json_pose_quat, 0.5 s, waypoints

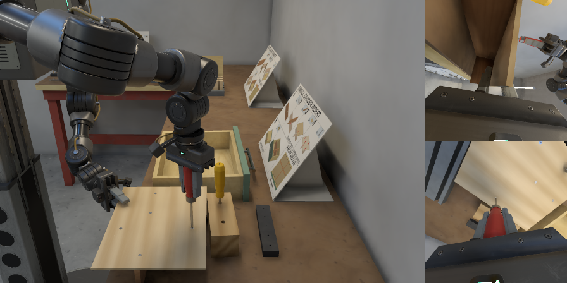R 497 -271 1004, 1 0 -100, -79 62 -1, 27. L 302 -171 888, 68 -74 0, 0 0 100, 22. Base. Camera 560 -995 1469, -1 91 -42, 100 2 0
{"right": {"position": [0.497, -0.271, 1.004], "rotation": [0.004, -0.438, 0.899, -0.002], "gripper": 0.027}, "left": {"position": [0.302, -0.171, 0.888], "rotation": [0.660, 0.658, 0.257, 0.257], "gripper": 0.022}, "base": [0.000, 0.000, 0.000]}

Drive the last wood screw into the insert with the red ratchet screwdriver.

{"right": {"position": [0.497, -0.273, 0.994], "rotation": [0.002, -0.309, 0.951, -0.002], "gripper": 0.000}, "left": {"position": [0.304, -0.172, 0.887], "rotation": [0.658, 0.659, 0.258, 0.258]}}
